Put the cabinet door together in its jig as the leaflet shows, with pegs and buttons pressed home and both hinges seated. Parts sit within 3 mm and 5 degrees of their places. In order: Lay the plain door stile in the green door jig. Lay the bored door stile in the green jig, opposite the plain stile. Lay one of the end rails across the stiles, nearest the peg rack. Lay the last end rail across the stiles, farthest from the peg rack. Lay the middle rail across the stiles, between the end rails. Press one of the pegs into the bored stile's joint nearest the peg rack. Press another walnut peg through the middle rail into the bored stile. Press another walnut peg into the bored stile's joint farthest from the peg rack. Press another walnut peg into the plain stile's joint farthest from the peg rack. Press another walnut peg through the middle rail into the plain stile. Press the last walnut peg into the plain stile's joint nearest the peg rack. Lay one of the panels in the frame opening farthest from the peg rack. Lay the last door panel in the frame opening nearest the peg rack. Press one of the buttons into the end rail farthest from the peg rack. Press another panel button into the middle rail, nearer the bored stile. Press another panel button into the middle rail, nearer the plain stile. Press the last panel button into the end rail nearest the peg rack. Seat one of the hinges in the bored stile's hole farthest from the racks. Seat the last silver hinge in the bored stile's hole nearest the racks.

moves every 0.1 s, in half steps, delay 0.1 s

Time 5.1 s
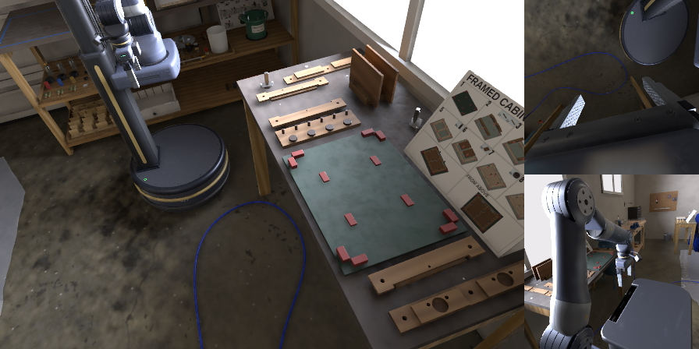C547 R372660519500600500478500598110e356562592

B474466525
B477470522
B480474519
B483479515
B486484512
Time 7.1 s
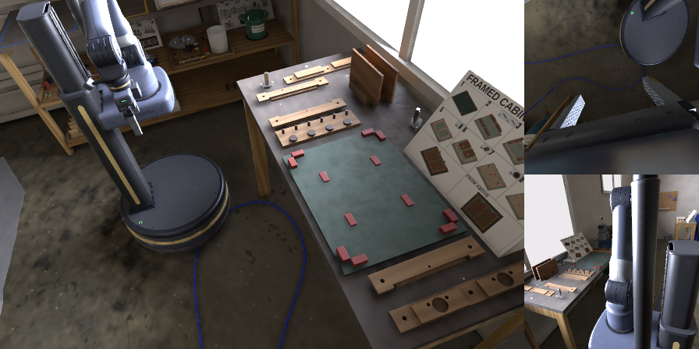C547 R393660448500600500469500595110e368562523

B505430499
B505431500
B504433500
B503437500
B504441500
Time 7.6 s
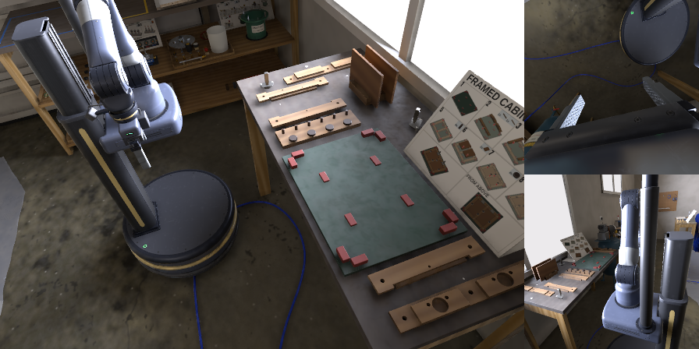C547 R406660414500600500469500595110e382562489

B504447500
B503452500
B502459500
B502466500
B502475500
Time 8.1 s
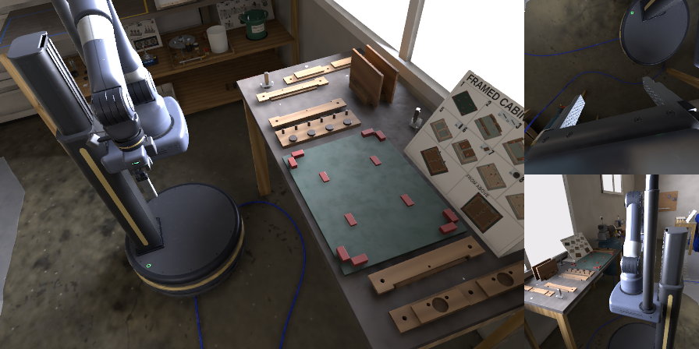C547 R414660394500600500469500595110e391562466

B501484500
B500493500
hold
hold
hold
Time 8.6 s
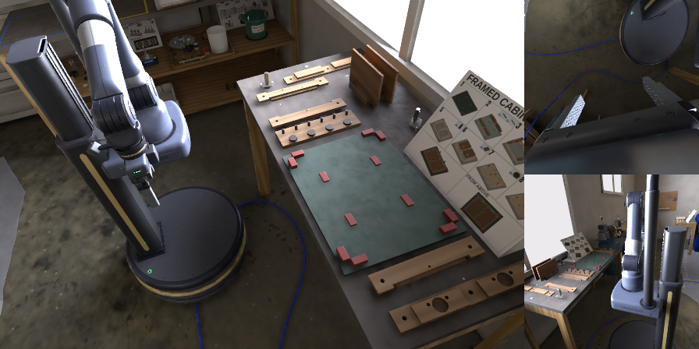C547 R416660391500600500469500595110e392562462

hold
B501499500
B507493500
B515485500
B524476500
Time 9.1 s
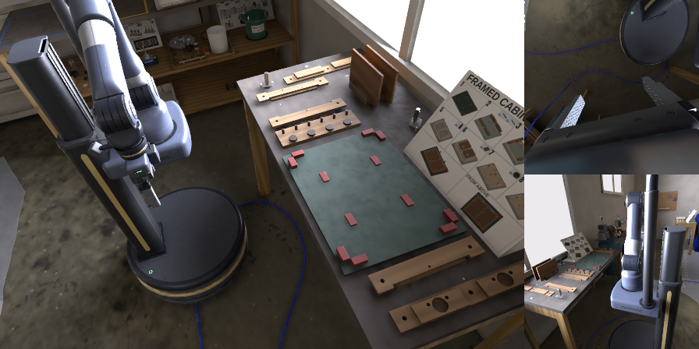C547 R419660389500600500469500595110e396562460

B531468501
B537463501
B541459501
B544456501
B544455501
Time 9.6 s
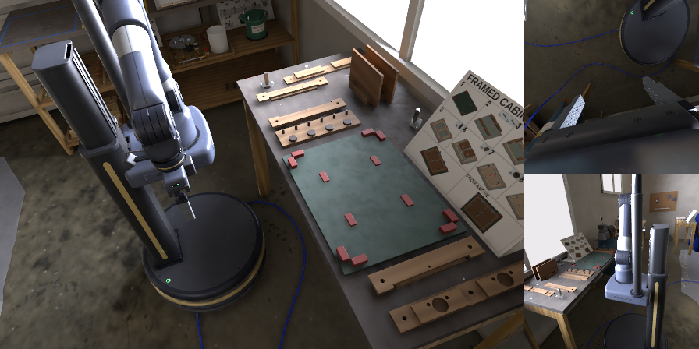C547 R449660374500600500468500595110e422562447

B544456501
B541459501
B536464500
B530470500
B522478501
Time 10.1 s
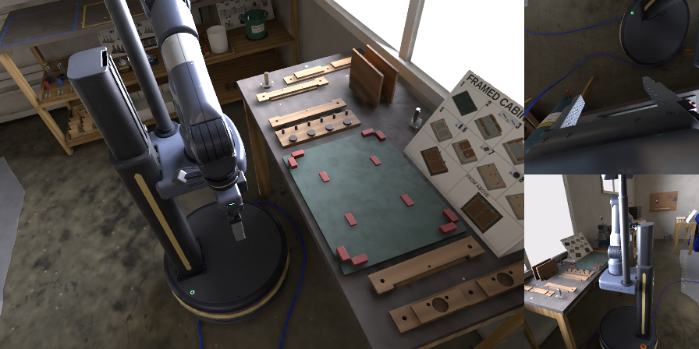C547 R473660362500600500468500595110e449562434

B513487501
B506494500
hold
hold
hold
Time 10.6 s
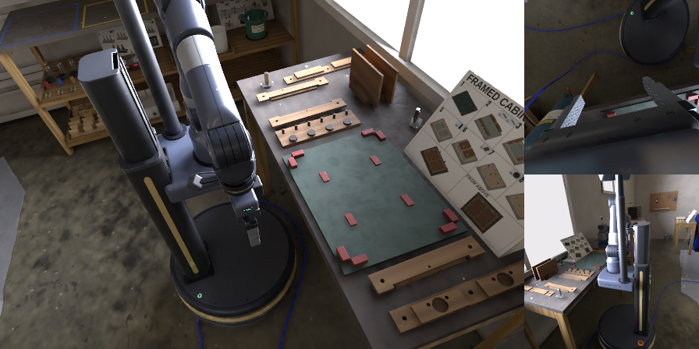C547 R477660360500600500468500595110e453562432

hold
R520496507
R540492514501500497500
R562490520502498495500
R575488522501498493500
R581488526501498493500
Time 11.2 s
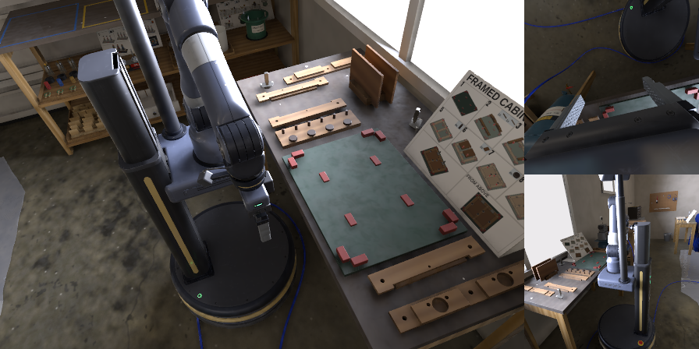C547 R487658363502600501467500595110e456562433

R579488527501498493500
R581488526501498493500
R583488525501498493500
R580488524501498493500
R581488526501498493500
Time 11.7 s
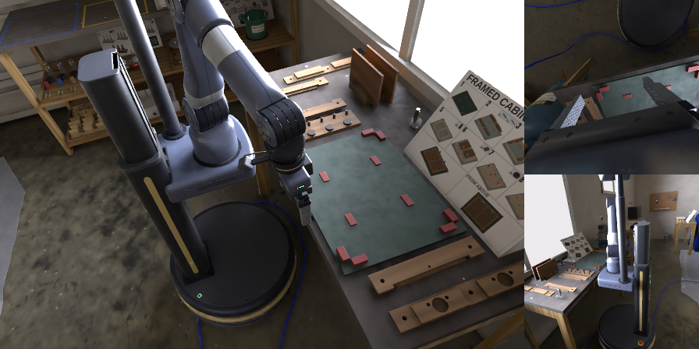C547 R511655371509600501466502594110e461563433

R581488526501498493500
R582488523502498492500
R580488524502498492500
R577488523501498493500
R564488519
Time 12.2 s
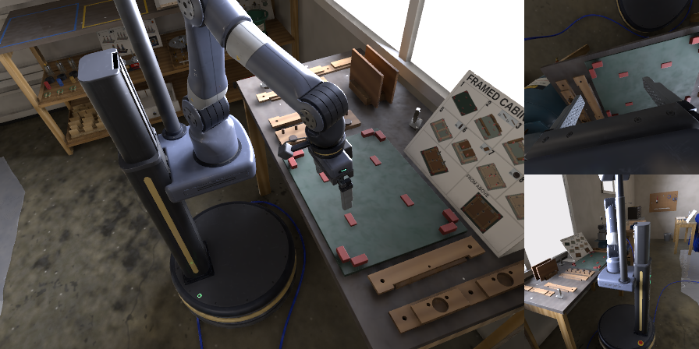C547 R533652377515599502464504593110e469565432

R544492512500498496500
R522494506
hold
hold
hold
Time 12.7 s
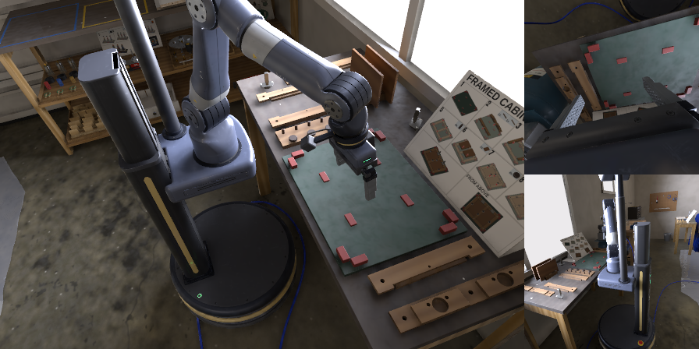C547 R539650378517599502463504593110e471566432

hold
R520500507502500495500
R546500516503498489500
R570500523503496485500
R585498525503494480500
R593498526503494477500
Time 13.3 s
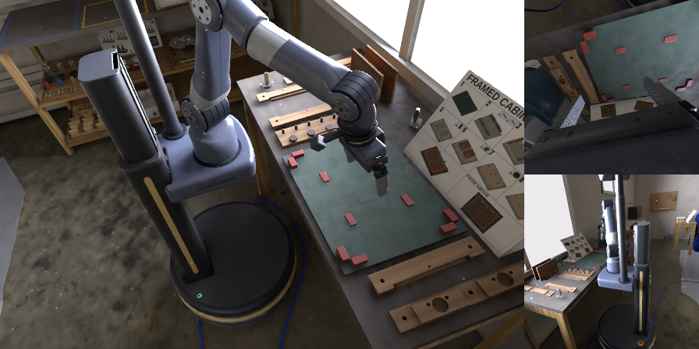C547 R551651382525597504462506592110e476568431

R595498527502494476500
R595498527502494476500
R594498528504494475500
R594498528505494476500
R595498529503494477500
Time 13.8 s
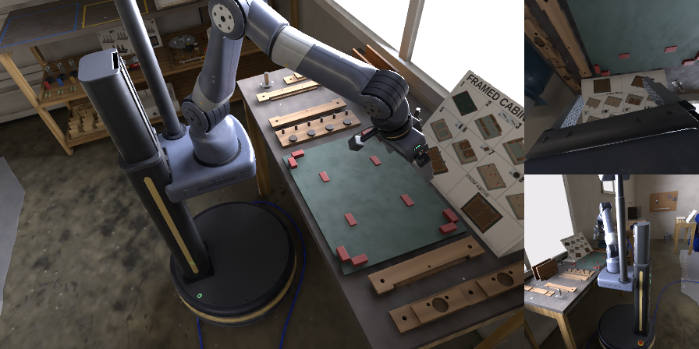C547 R579650389547588510458512590110e485573429

R596498531502494476500
R588496531502494476500
R568496524503496480500
R546496516502498487500
R523496508501498493500
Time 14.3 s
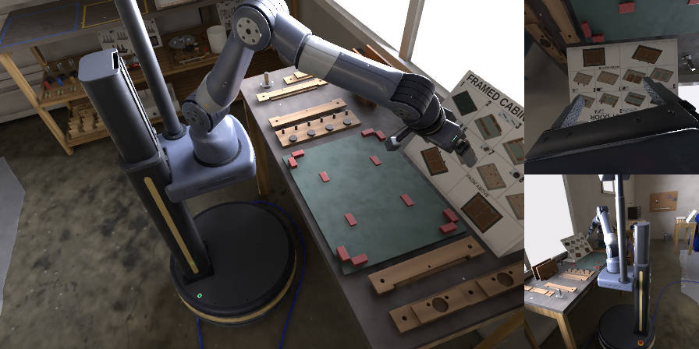C547 R599650396560579514457517589110e495579428

hold
hold
hold
hold
hold
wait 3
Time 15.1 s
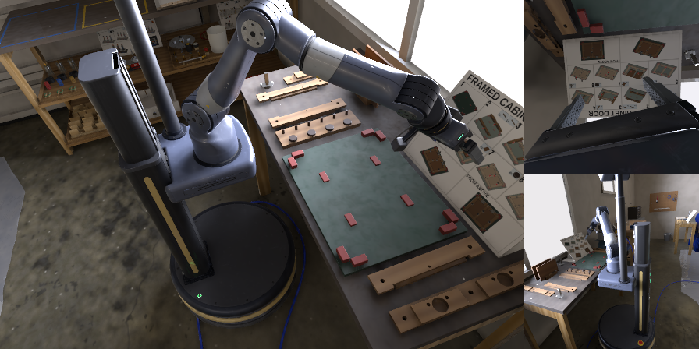C547 R601650396562578514457518588110e495579428

R489504504501500506500
R479510507501500513500
R469514510498500522500
R463520512499502526500
R459522514498502529500
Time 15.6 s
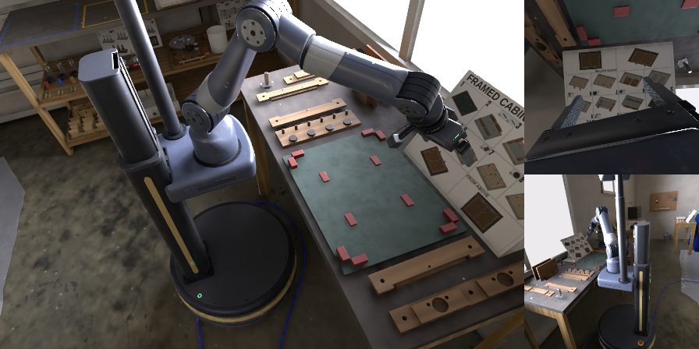C547 R595653398550586514455512589110e495579429

R459522514498502529500
R459520514499502531500
R460518511498502529500
R468514509498500522500
R475510509500500516500
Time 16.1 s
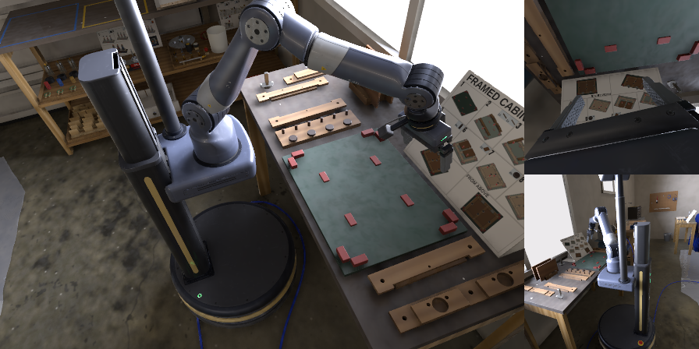C547 R585659401527596512455502589110e497579431

R487504505500500509500
hold
hold
R485502518497500504500
R470502537497500506500
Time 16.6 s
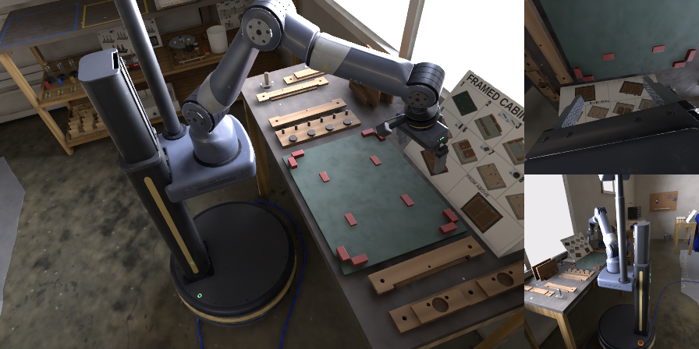C547 R583660403522597511455500589110e497579432

R455502555494500510500
R444504564492500514500
R437504568493500516500
R440504564493500516500
R439504567493500516500
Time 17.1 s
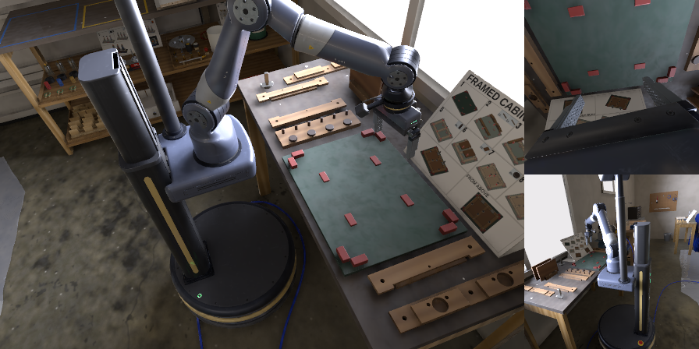C547 R568661420510599505455500589110e488571442

R441504566493500516500
R452504553493500513500
R469502536496500509500
R486500517
hold
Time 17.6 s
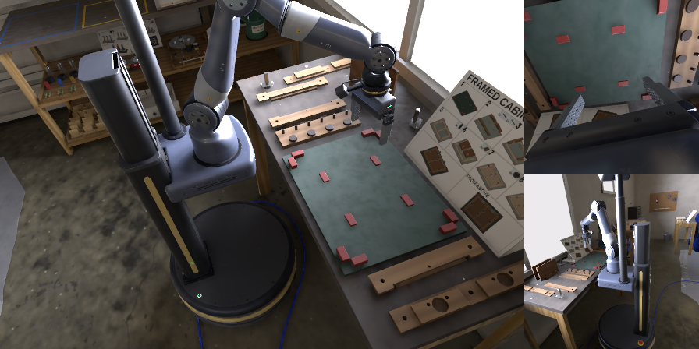C547 R558662432501600500455500589110e483567448

R498500501
hold
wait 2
R493496520
R485494543
R482494565500504500500
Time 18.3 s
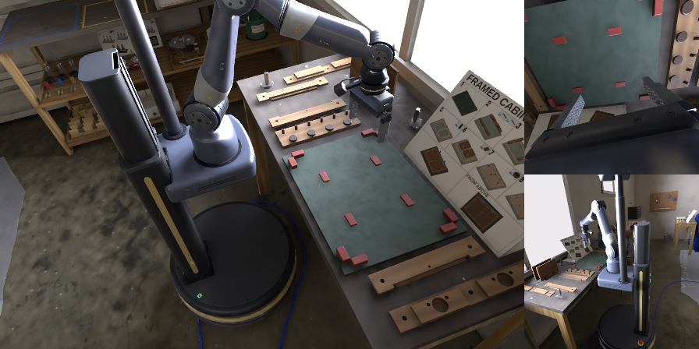C547 R557662436501600500455500589110e481566450

R481496580
R481496584500504500500
R479496585501504502500
R478498583501504502500
R478498583500504500500
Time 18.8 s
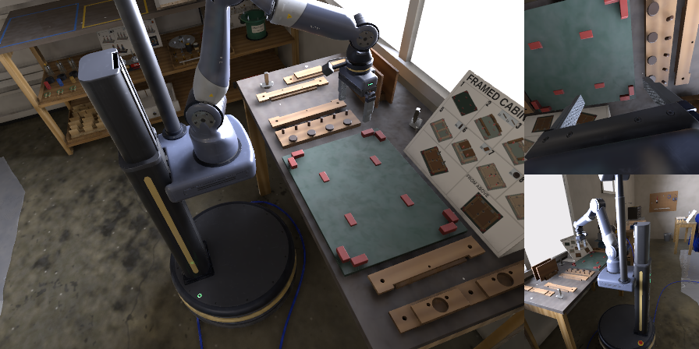C547 R552661459500600500459500591110e476564458

R477498582500506500500
R478498583
R481500584503504501500
R482500581503504501500
R481500584500504500500
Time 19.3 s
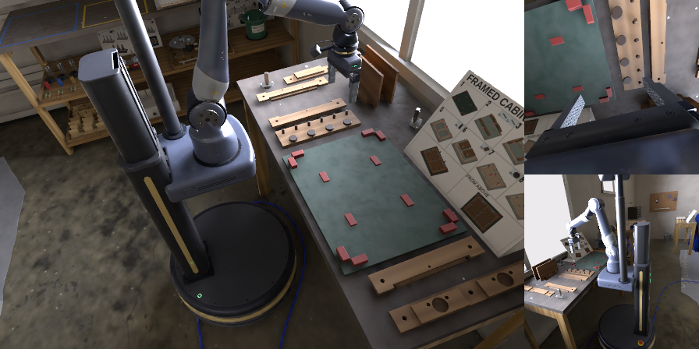C547 R546661484500600500463500593110e474563464

R483502583500504500500
R481502584503506501500
R481502580
R482500565500504500500
R487498542
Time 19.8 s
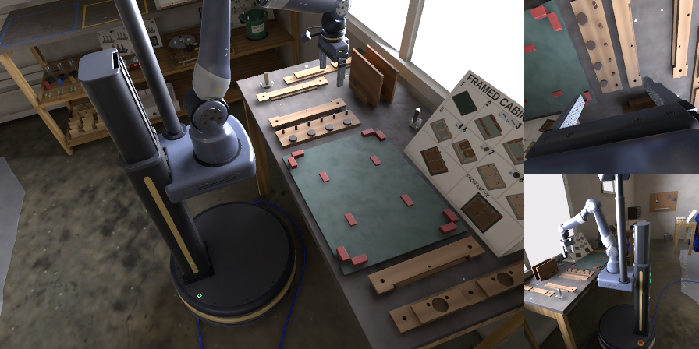C547 R542661504500600499467501594110e474564471

R494498522
hold
hold
hold
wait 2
R500500496
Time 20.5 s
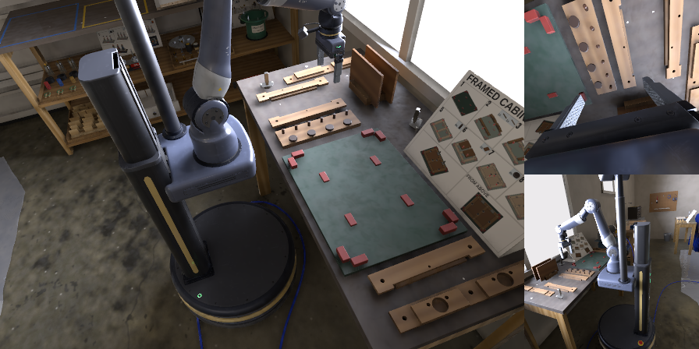C547 R541661506500600499467500595110e474565472

hold
R501498497
hold
hold
R501502518
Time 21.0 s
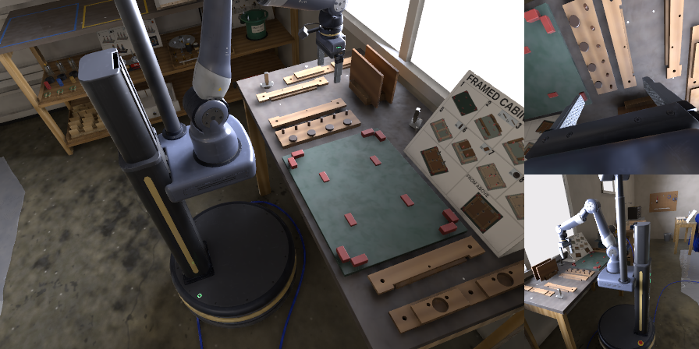C547 R541661506500600500467500595110e474565472

R503504542
R502506565
R502506577
R503508583502500499500
R506510584
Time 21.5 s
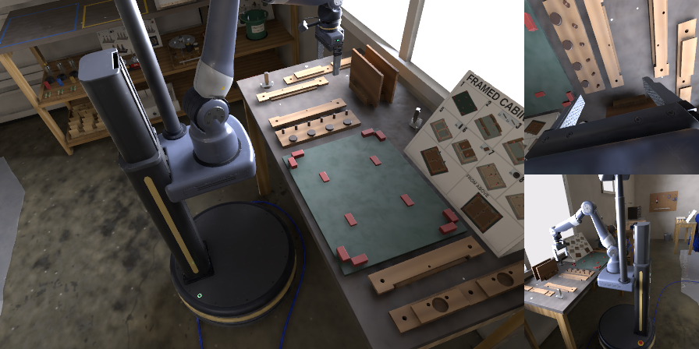C547 R542663524500600499467500595110e479569481

R507508581
R505508582
R502508581
R502510577
R503508563
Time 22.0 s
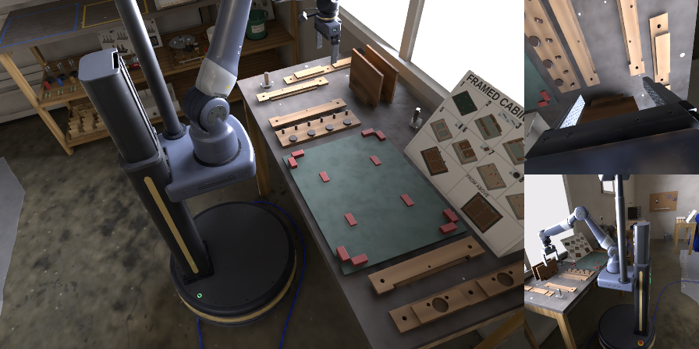C547 R544666548500600499467500595110e485577493

R501504543
R500500521
hold
hold
hold
hold
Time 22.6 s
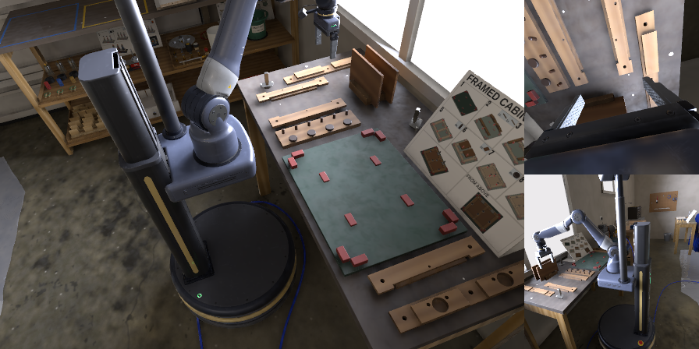C547 R544667552500600500467500595110e487579497

R501508513
R502520529
R503534546500502500500
R505540557
R504544564
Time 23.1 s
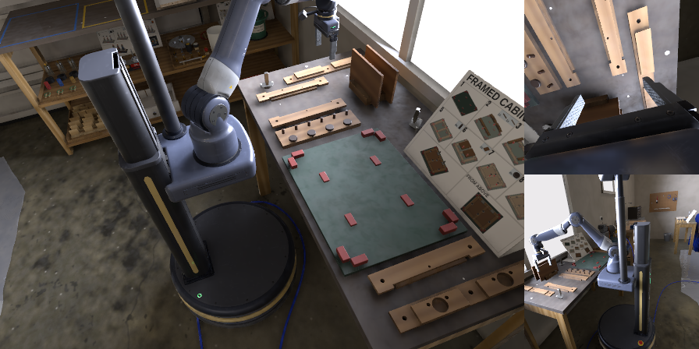C547 R545673562500600500468500595110e490586504

R505544562
R505542562
R503540558
R503534546
R503524533
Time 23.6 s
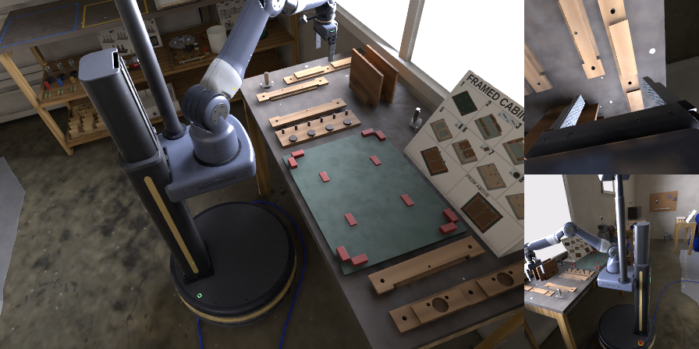C547 R547686579500600499468500595110e495602516

R503510514
hold
hold
R498496497502500499500
hold
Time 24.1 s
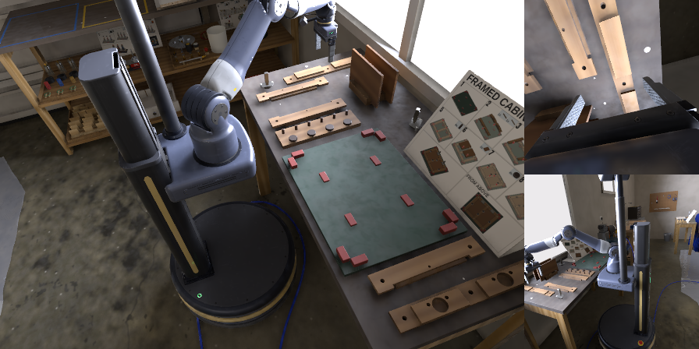C547 R547687580500600500468500595110e495604518

hold
R504512507500500500462
R512526516
R517540527
R521548534
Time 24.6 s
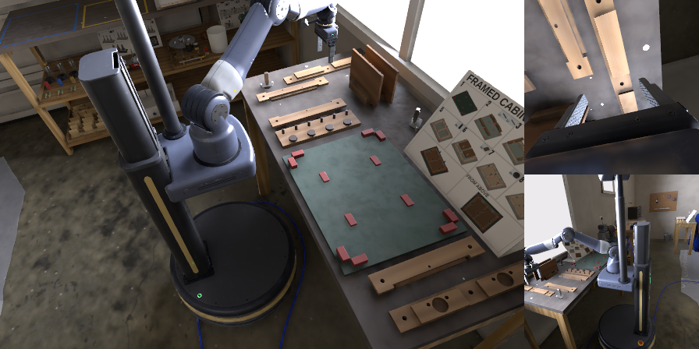C547 R549692584500600500468500595088e497611521

R519558533
R514558524
R509546511
R504534503
R500516500
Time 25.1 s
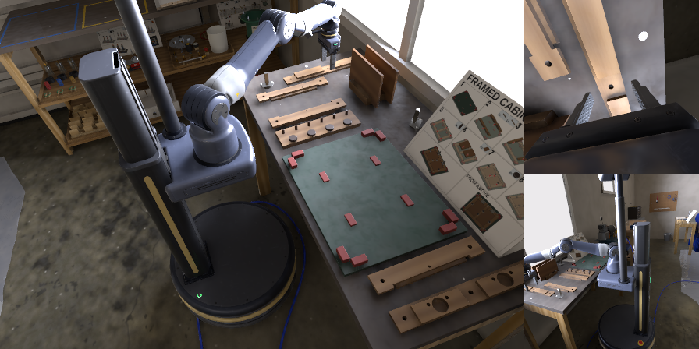C547 R553705590500600500468500595072e501628526

hold
hold
hold
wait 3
R498496497
hold
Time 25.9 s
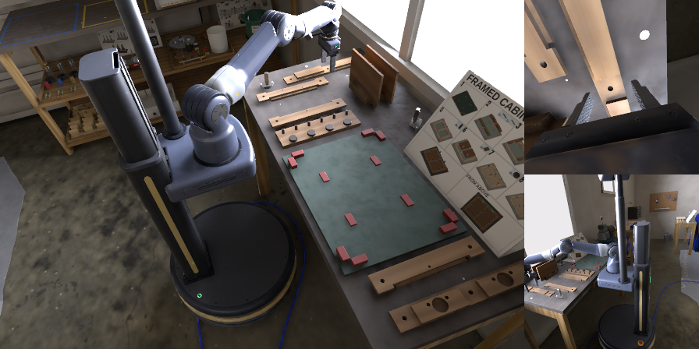C547 R553706590500600500468500595072e501628526

hold
hold
R501502497
R500506496
R500510496
R500510496
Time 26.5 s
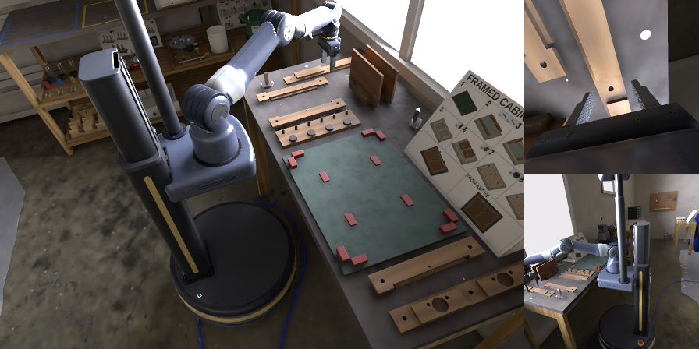C547 R553707590500600500468500595072e501628526

R500512496
R500510496
R498508497
R498506497
R498502497500498500500
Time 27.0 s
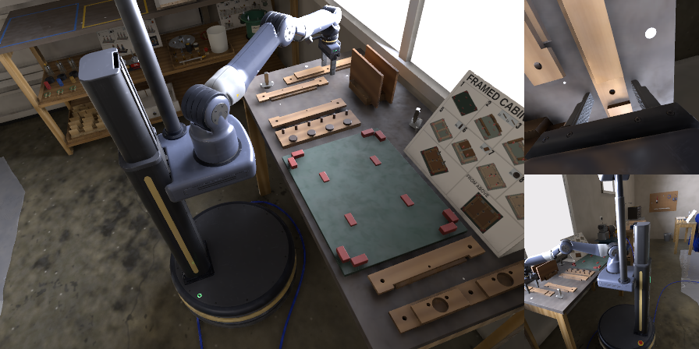C547 R553710589500600500468500595072e501629526

hold
hold
R499498498500500500460
R499498498500500500460
R499498498500500500460
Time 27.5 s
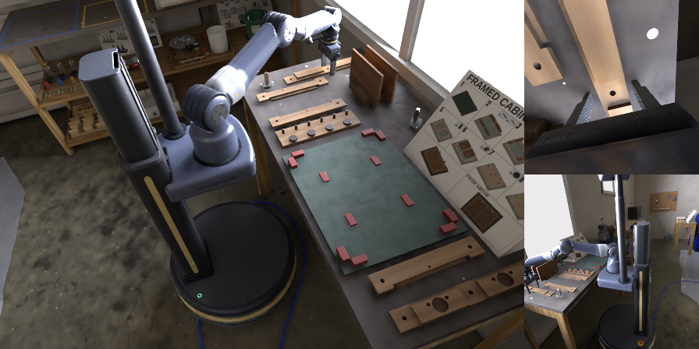C547 R553711589500600500467500595064e501629526

R499498498500500500460
R498498497500500500460
R498498497500500500490
R499498498500500500490
R499498498500500500490
